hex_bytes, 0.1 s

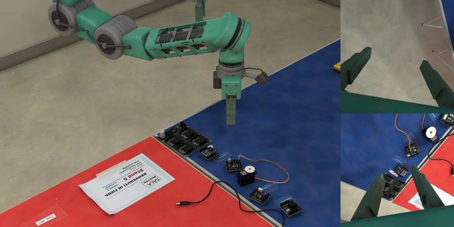R 110 861 1223, 0 100 1, -8 1 -100, 53. L 53 815 1710, 0 100 0, -10 0 -99, 104. Base. Camera 1748, -3 57 82, 100 6 0

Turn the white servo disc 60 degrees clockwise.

84A8CA8597F77F77F9886800800800800800800000800800800
